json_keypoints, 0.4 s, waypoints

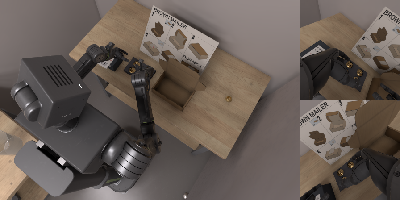R 488 63 182, 31 77 -55, 62 -61 -50, 43, tips 13 2 105, 12 77 106, 5 37 62, -9 33 55, -18 33 50. L 485 168 180, 34 -75 -56, -59 -64 49, 43, tips 12 -2 105, 13 -77 106, 6 -37 62, -8 -34 55, -18 -33 50. Base. Camera 72 -285 1200, 26 19 -95, 57 -82 -1
{"right": {"points": [450.8, -29.7, 248.8, 468.6, 82.0, 197.9, 507.2, 44.0, 166.4], "thumb": [12.6, 1.6, 104.6], "index": [12.3, 76.7, 105.8], "middle": [5.2, 37.0, 62.2], "ring": [-8.6, 33.5, 55.2], "little": [-17.6, 33.1, 49.6]}, "left": {"points": [443.5, 258.1, 247.8, 466.0, 147.8, 195.8, 503.2, 188.0, 164.8], "thumb": [12.5, -1.5, 104.6], "index": [12.9, -77.3, 105.5], "middle": [5.5, -37.0, 62.1], "ring": [-7.9, -34.1, 55.3], "little": [-17.8, -32.9, 49.9]}, "base": [0.0, 0.0, 0.000]}

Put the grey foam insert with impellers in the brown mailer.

{"right": {"points": [457.8, -26.1, 245.5, 475.6, 85.1, 193.9, 513.6, 47.5, 162.9], "thumb": [12.6, 1.7, 104.6], "index": [12.3, 76.4, 105.7], "middle": [5.2, 37.1, 61.5], "ring": [-8.6, 33.5, 54.9], "little": [-17.7, 32.9, 48.3]}, "left": {"points": [450.6, 262.5, 244.0, 472.6, 151.7, 192.5, 510.2, 192.3, 160.7], "thumb": [12.5, -1.8, 104.6], "index": [13.0, -76.7, 105.5], "middle": [5.5, -37.0, 62.2], "ring": [-8.0, -33.4, 54.6], "little": [-17.4, -33.3, 49.0]}, "base": [-1.4, 0.4, -0.007]}
